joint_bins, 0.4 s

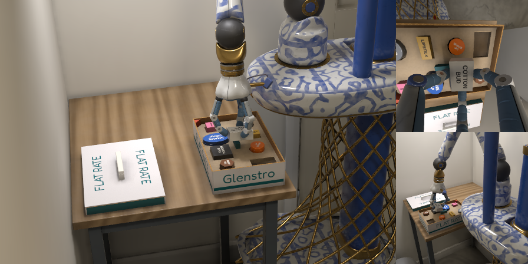R joints -1 30 43 134 -37 20 14, 316 247 118, 0 18 -98, 52 84 15, 43, tips 0 -31 146, 26 15 146, -24 14 145. Torso joints 594. Base. Camera 639 1690 959, -13 -86 -50, -98 18 -5

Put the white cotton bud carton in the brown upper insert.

78 125 112 130 122 114 166 50 128 128 128 128 128 128 127 128 128 128 128 128 128
